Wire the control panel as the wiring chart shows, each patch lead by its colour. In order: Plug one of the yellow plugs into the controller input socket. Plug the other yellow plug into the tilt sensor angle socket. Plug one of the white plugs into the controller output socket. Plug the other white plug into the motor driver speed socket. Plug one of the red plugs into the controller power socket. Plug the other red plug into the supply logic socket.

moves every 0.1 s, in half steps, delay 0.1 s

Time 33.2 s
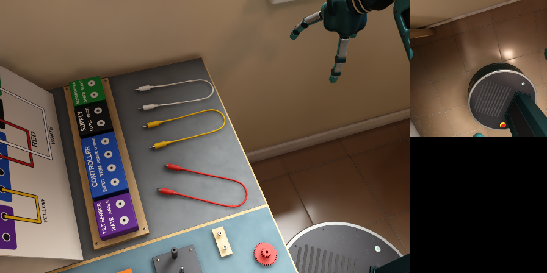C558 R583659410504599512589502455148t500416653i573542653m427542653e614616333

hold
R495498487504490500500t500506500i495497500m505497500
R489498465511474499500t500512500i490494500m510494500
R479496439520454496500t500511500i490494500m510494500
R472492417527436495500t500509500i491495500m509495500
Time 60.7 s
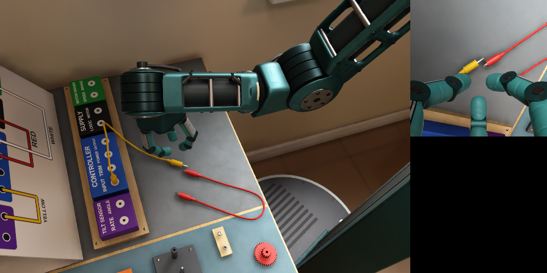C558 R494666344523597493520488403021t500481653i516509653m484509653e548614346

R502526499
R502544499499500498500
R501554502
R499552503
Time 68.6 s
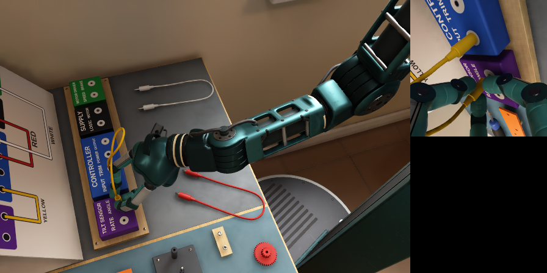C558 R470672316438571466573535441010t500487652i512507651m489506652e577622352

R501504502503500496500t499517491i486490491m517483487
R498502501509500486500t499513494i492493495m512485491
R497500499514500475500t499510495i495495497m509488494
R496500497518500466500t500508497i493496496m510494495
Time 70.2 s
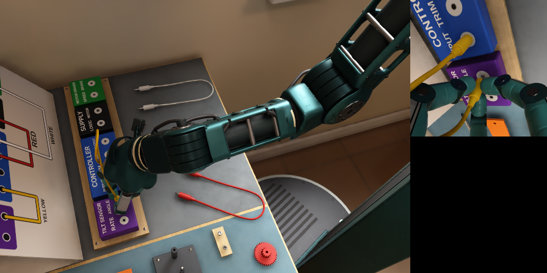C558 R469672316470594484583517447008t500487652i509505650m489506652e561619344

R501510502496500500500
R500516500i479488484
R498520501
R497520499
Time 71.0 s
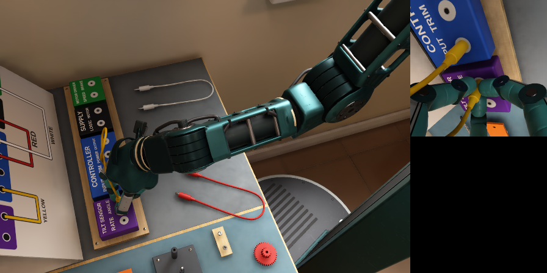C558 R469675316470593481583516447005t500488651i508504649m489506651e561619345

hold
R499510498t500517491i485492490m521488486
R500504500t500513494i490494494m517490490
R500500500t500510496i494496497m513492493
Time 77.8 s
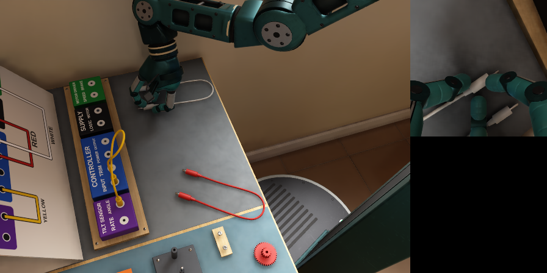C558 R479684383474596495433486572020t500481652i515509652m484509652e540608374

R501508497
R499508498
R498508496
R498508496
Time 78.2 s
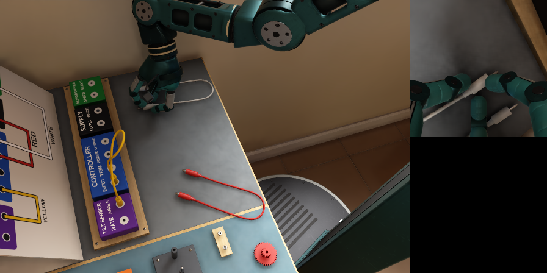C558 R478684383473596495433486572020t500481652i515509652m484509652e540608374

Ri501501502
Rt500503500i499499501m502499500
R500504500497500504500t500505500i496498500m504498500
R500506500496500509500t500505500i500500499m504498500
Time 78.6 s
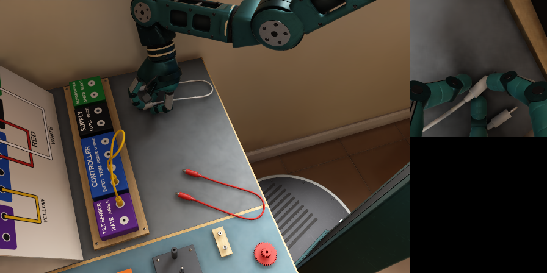C558 R478684382473596494433486572019t500483653i516509653m485509652e539607374

R502506499497500511500t500505500i501501500m504497500
R502506499499500512500t500503498i495497498m505497497
R500506500498500510500t500505497i491495496m508496495
Rt500507497i489494496m510495495
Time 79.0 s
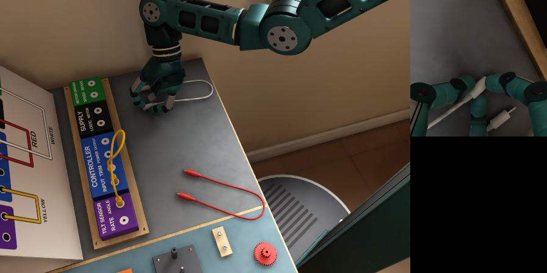C558 R477685382466594492434482573013t500487652i514508652m487507653e543610374

R500504500499500503500t500507497m511494495
R500502500t500508496i490494495m511494494
R500500500t500509496i489494494m513493493
R500496500t500510495i488493493m514493492
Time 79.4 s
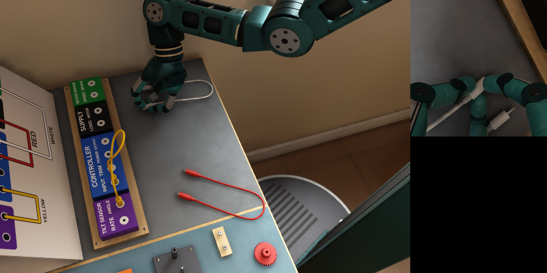C558 R477685382464593492434481573011t500487652i513507652m488507652e545611374

R500486500i487493493m514492492
R500478500t500511494i486492492m515491491
R502474499t500512494i485492491m516491490
R502474499t500513494i484491491m517490490
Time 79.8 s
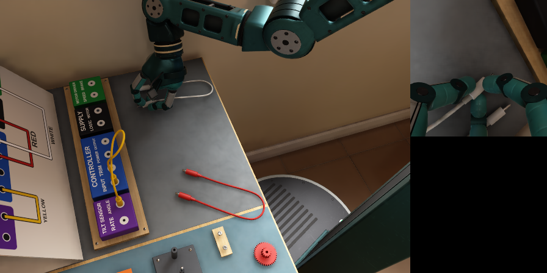C558 R477681382464593492434481573011t500487652i512507652m488507652e545611373

R500484500
hold
hold
R500498500
R500498500
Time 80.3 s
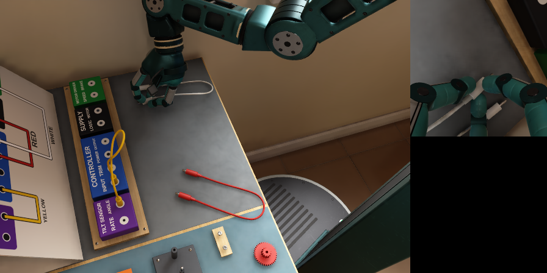C558 R477679382464593492434481573010t500487652i512507652m488507652e546612373

R500492500501508502500
R498478501502520504500
R501458502502534508500
R504438500500546513500
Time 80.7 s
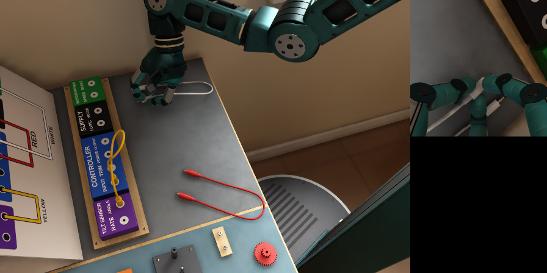C558 R477677382462593495439480577010t500488652i512507652m488507652e548613372

R511422499496556518500t500513493i483491489m518490489
R513412500491562518500t500515492i480489487m520488487
R515408499485566519500t500517490i478488485m522487485
R513406500479570520500t500518490i477488484m523487484
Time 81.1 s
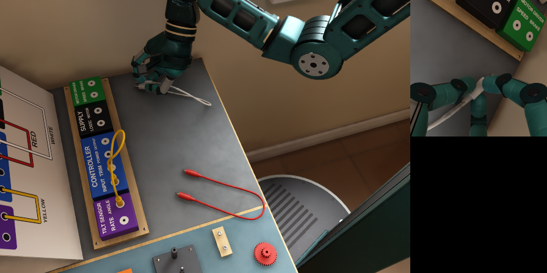C558 R478661383453588509475477594010t500488652i512507652m488507652e560618367

R512404501473570521500
R513402502467570524500
R514402501461568525500
R520404499455564526500
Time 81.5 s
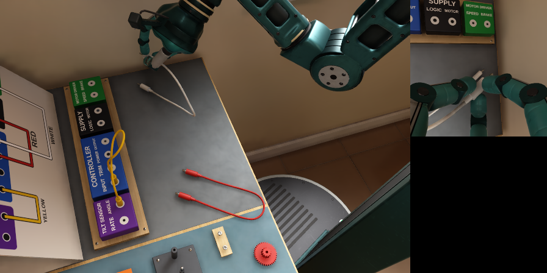C558 R481641383448583518527495596009t500488652i511507652m488507652e569621363

R527406495451560528500
R536408488450554529500
R546434476443550521500
R556474461433544510500
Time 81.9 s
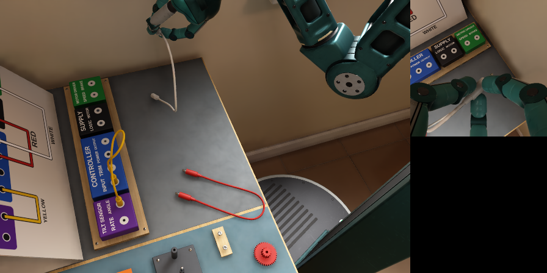C558 R487620381440579514562534571009t500488652i511507652m488507652e577622360

R551520460429538499500
R531566465431532489500
R500594475438524485500t500515492i480490486m520488487
R469602480450514486500t500512494i484492489m516490490
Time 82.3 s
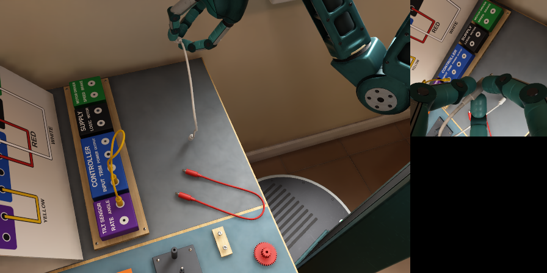C558 R496623373441581492577558527009t500488652i511507652m488507652e590623352

R442594481459504490500t500513493i482491488m517490489
R427582477465496494500t500515492i480490486m520488487
R416570474470490495500t500517491i478489485m522487486
R413558471471486497500t500517490i477488483m523486484
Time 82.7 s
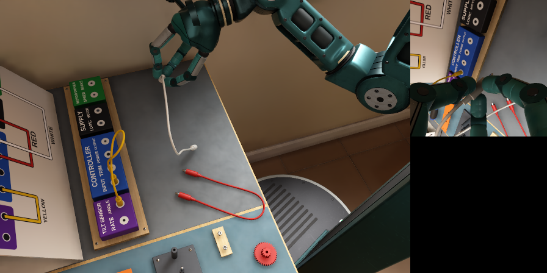C558 R487643367448579468583556504010t500488652i512507652m488507652e587623355

R415550472471484497500i477488483
R421546474470484495500i477488483
R427546477471486493500
R434546478475488491500
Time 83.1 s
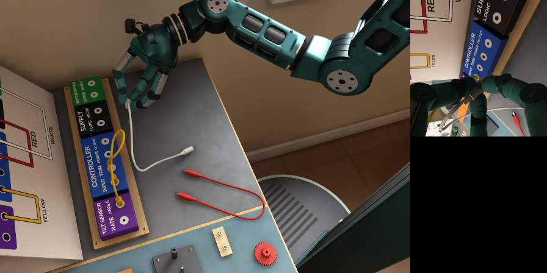C558 R469654361456571446585553501009t500488652i511507652m488507652e569621363

R446546479478490489500i477488483
R460544480482492487500i477488483m523486485
R475540484484496486500i477488483m523486485
R487534489489498488500i477488483m523486485
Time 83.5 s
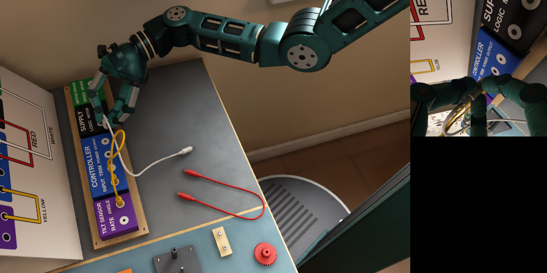C558 R458664355466564431589545499009t500488652i511507652m488507652e551614370

R496524493494500492500i477488483m522486485
R500510496498500496500t500515492i479489485m520488487
Rt500511494i483492489m516490490
Ri483492489
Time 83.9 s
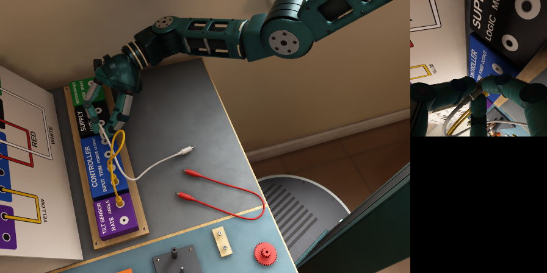C558 R457669353471561426592540497010t500488652i512507652m488507652e544610373

Ri483492489
Ri483492489
R501502502i483492489
R501506502i483492489
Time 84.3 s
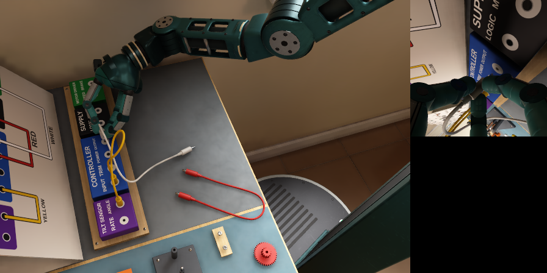C558 R457669353471561427592540497010t500487652i512507652m488507652e544611372

R501506502i483492488
Ri483492488m516490490
Ri483492489m516490491
Rt499512494i483492489m516490490
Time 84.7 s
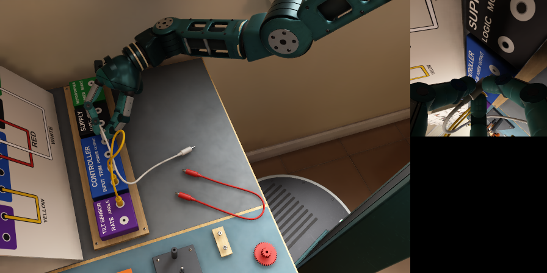C558 R457670353471561427592540497010t500487652i512507652m488507652e544610373

Rt499512494i482492489m516490490
Rt499512494i482492489m516490490
Rt499512494i482492489m516490490
Rt499512494i482492489m516490490
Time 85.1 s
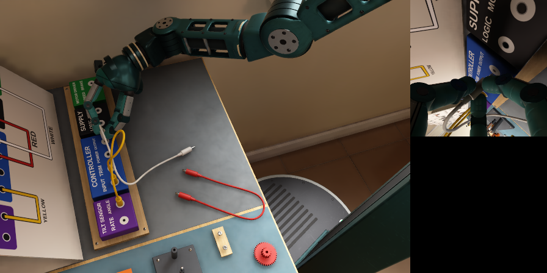C558 R457670354471562427592540497010t500487652i512507652m488507652e544610373

R500502500t499512494i482492489m516490490
R500504500t499512494i482492489m516490490
Rt499512494i482492489m516489490
R500504500t499512494i482492489m516489490
R500506500t499512494i482492489m516489490
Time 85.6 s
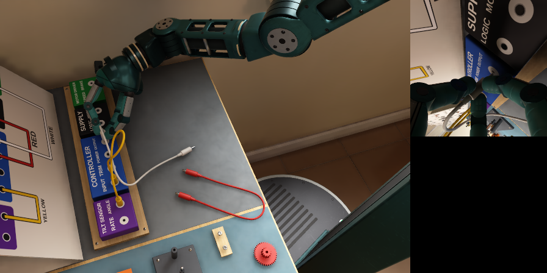C558 R457671354471562427592540497010t500487652i512507652m488507652e543610373

R500506500t499512494i482492488m516489490
R500506500t499512494i482492488m516489490
R500506500t499512494i482492489m516489490
Rt499513494i481491488m517489489
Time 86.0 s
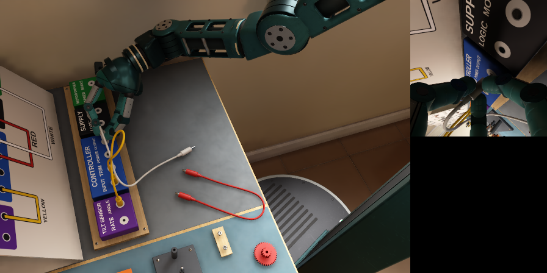C558 R457672354471561427592540497010t500487652i512507652m488507652e542609374

Rt499512494i482492489m516489490
Rt499514493i480491487m518488488
Rt499515492i478490485m520487487
R501502497502500499500t499515492i479490485m519487487
R501500497511500494500t499511494i483493489m514490491
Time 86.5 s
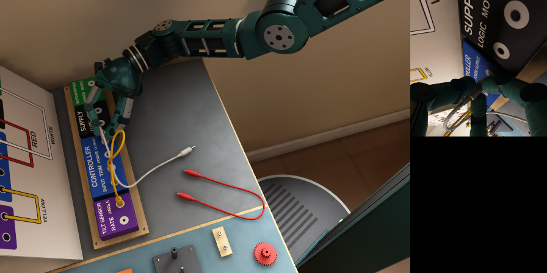C558 R457672354471561427592540497010t500487652i511507652m488507652e542609374

R501498497522498491500t499508497i487495493m511492494
R501498497532498488500t499506497i490496494m508493495
R502496499532500488500t499505498i492497496m507494497
R500494500519502492500t499504499i500502501m504495498
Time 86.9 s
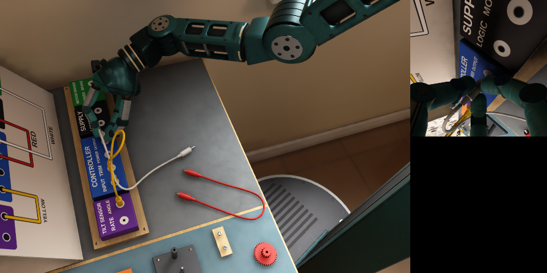C558 R457672353475573436594535503007t500487652i508505650m488507652e546612370

Rt500503499i506504504m502496499
R498500501i504502502m503497498
Rm503497498
Rm503497498
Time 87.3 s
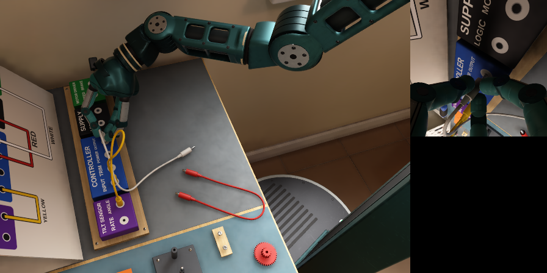C558 R457672353477579442595531505010t500486653i510506651m488507653e547613368

R500500500t500505497m505496497
Rt500507496i495497497m508493495
Rt500510495i491495495m512490493
R500502500m512490492
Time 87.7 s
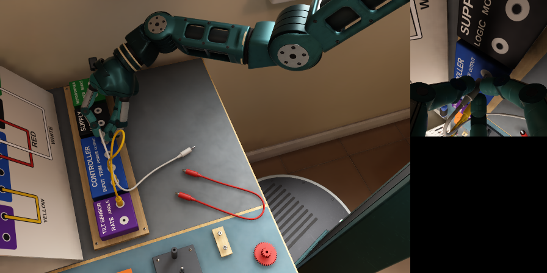C558 R457672353477579442595531505008t500487652i508505650m488507652e547613368

Rt500511495m512490492
R500502500t500513494i493496496m515488490
Rt499515492i490494494m518487488
Rt499516491i490494493m519486487
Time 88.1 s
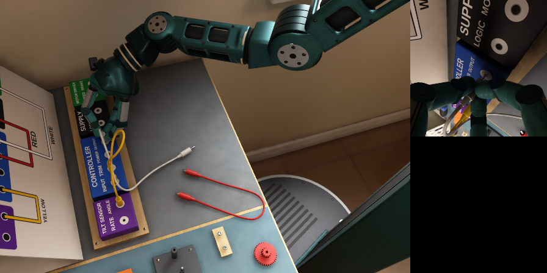C558 R457672354477578442595531505004t500487652i504502648m488507652e547613368

Rm518486487
Rt499516491i490494493m518487487
Ri490494492m518486486
Rt500512494i494496496m516491490
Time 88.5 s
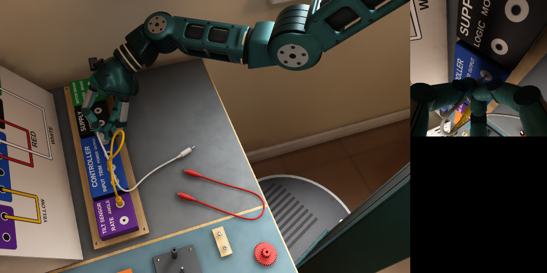C558 R457672354477578442595531505000t500489651i502501646m490506651e547613368

Rt500509496i497498499m512493493
Rt500505497i502501501m508496495
Rt500498500i509505504m499500499
Rt500493501i513508505m494503501
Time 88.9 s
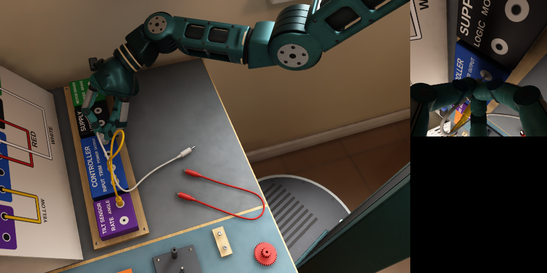C558 R457672354477578442595531505000t500489651i502501647m490506651e547613368

Rt500493501m494504501
Rt500494501
R499500498504500498500t500498500
R500496496515500494500
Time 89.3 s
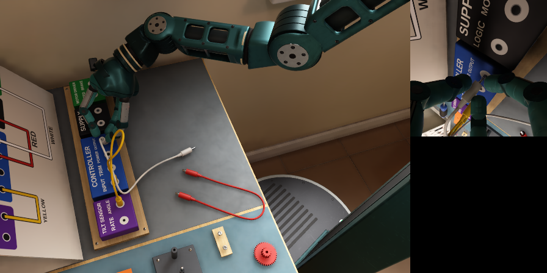C558 R457672353477579442595531505019t500482652i514508652m485509652e547613368

R498494492526500489500
R497492490535500486500
R494492489537500485500
R494492489535500486500
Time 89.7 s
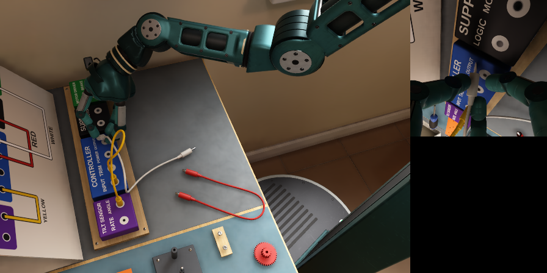C558 R457672353483588457597523510020t500481652i515509652m484509652e547613364

R495494491530500489500t500503500i498499500m502499500
R497496495519500492500t500504500i497498500m504498500
Rt500504500i496498500
Rt500499500i496498500m499500500
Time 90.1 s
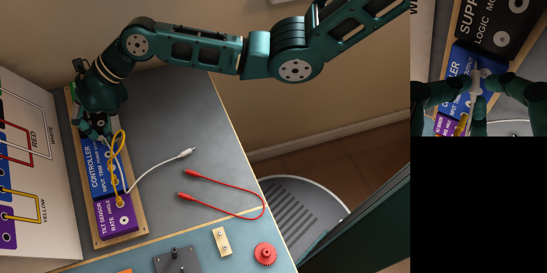C558 R456671351490597476598513513017t500483652i514508652m485509653e545613360

Ri496498500m499501500
Ri496498500
Ri496498500
Ri496498500
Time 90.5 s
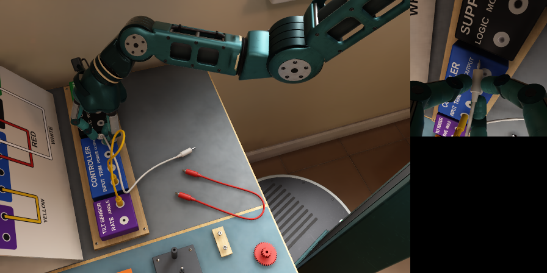C558 R456670351491597476598513513014t500482652i510506652m485509653e544612360

Ri496498500
Ri495497500
Rt500501499i499499499m502499499
Rt500505498i495497496m507496497
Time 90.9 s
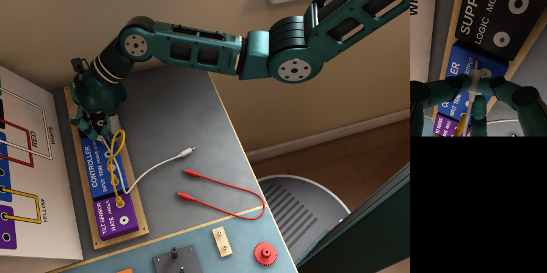C558 R456670351491597476598513513012t500482652i506503653m485509653e544612360

Rt500506498i494497496m508495497
Rt500504499i496498498m505497498
R501500502t500504499i496498498m504498498
R502502504495500503500
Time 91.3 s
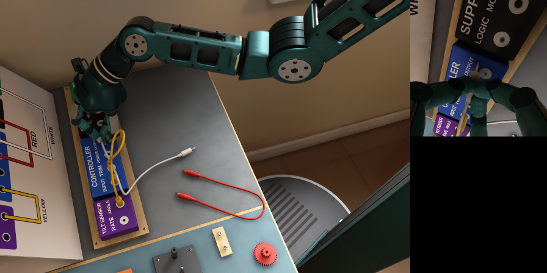C558 R456670351491597476598513514003t500486651i502501650m489506651e544612360

R503502505490500503500m505497498
R503502505488500504500t500503499i496498498
R500502504491502505500
R501502502495502503500t500502499i497498499m504498498
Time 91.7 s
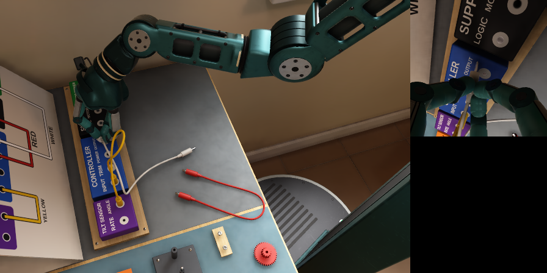C558 R456670352489595471598515513002t500487651i502501650m489506651e545613361

hold
R500500500t500502499
Rt500500501i502501501m500500501
R501498502500498500500t500502501m502499501
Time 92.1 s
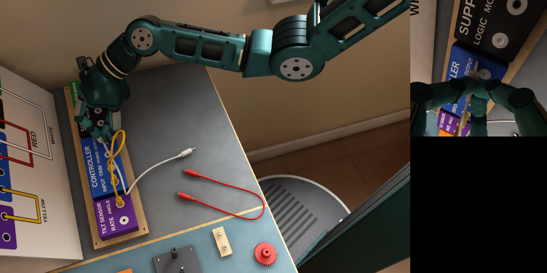C558 R456671352487594469598517512002t500487651i502501651m489506651e546613362

R503494505503492501500t500503501m503498501
R504488507510482502500t500498500i510506501m498501500
R505480504519466501500t500494500i512507501m495503500
R503474501529448503500
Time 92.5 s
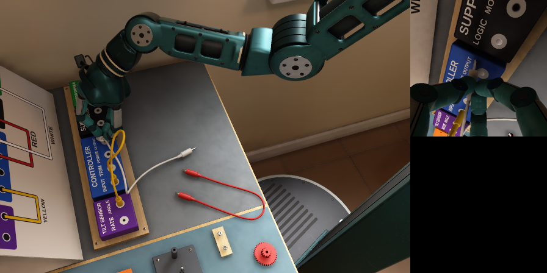C558 R457670353489595471597517518004t500488653i506503652m490506653e546613362

R496464488540428504500m496502500
R492462477548418504500
R491468471545418504500
R493478474540426504500
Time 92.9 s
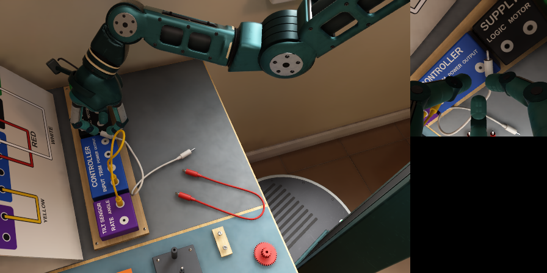C558 R457663352494600494576508564019t500482653i515509653m485509653e539610360

R495488482529446503500
R499492489519468501500
R501496497509486500500
hold
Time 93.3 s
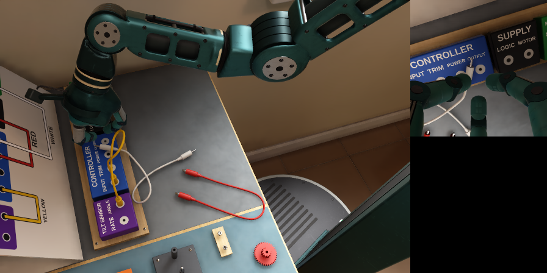C558 R456660348490599514544492589020t500482653i516509653m484509653e535607356

hold
hold
R504506498501486497500
R510514497503468496500
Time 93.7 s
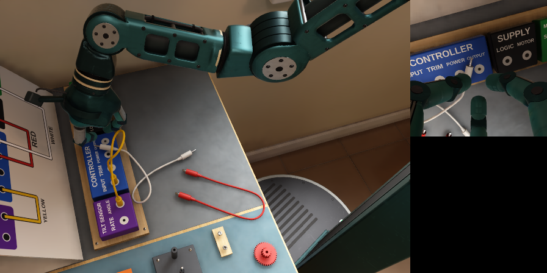C558 R456660348490598515542491590020t500482653i516509653m484509653e535607356

R514522497504450498500
R516530496502436499500
R513532495500430504500
R508532498500432509500
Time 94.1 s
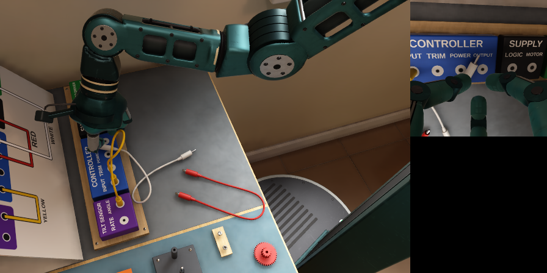C558 R458664347487598513510488599020t500482653i516509653m484509653e534606356

R507528501500442509500
R504522500500454509500
R502520499499474507500
R500522500
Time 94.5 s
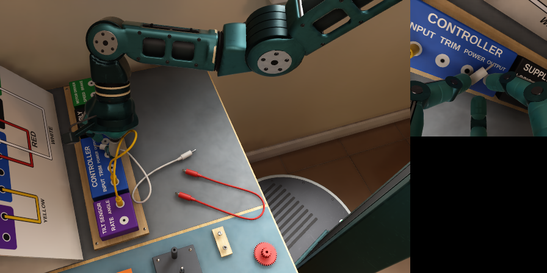C558 R460670347476597505468487594020t500482653i516509653m484509653e534606358

R500520500
R500514500
R500510500
R500510500
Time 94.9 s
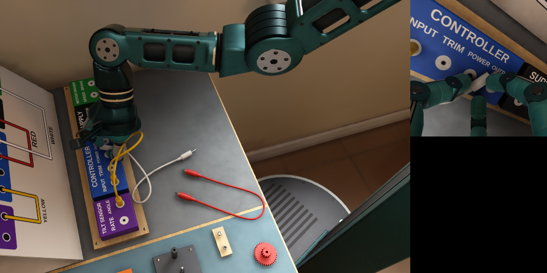C558 R459674347474597504465487593020t500482653i515509653m484509653e533605358

hold
hold
R500508500i502501501
R498508501
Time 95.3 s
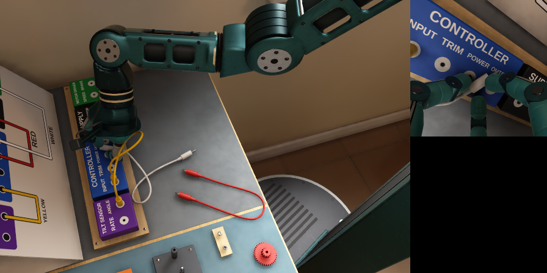C558 R459674347473596504465487593019t500482653i515508652m484509653e533605358

R496508502
Ri503502502
hold
R500504500
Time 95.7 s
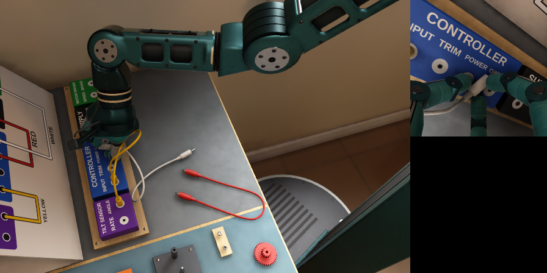C558 R458674347474596504465487593020t500482653i516509652m484509653e532605358

hold
hold
R500504500502500504500t500505500m505497500
R498506501503500510500i499500500
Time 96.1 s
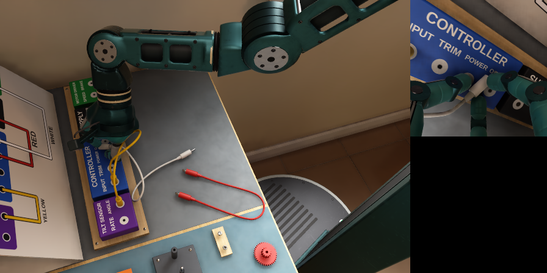C558 R458674347474596504465487593021t500482653i517510653m484509653e532604358

R500506500502500512500t500505500m505497500
R500506500501500511500t500503498i495497498m503498498
R500506500500500509500t500507496i490494495m508496495
R500506500501500506500t500509496i489493495m509495495
